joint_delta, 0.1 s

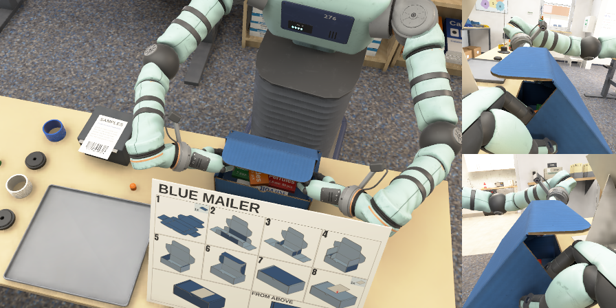R joints 84 39 -39 55 164 -118 19, 576 -89 873, -72 28 -63, 31 95 7, 2, tips 13 28 105, 17 42 105, 4 43 105. L joints 75 43 -30 68 156 -109 25, 563 99 875, -70 -38 -61, -44 90 -6, 0, tips 13 -30 105, 18 -41 105, 4 -45 105. Torso joints 107. Base. Camera 1088 84 1717, -52 -17 -84, -34 94 2

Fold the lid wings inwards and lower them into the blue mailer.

R491491525500484492515498t505515495i500499499m500496498 L499500498497503500505499t506488496i500503499m500507496 T498 B500500500
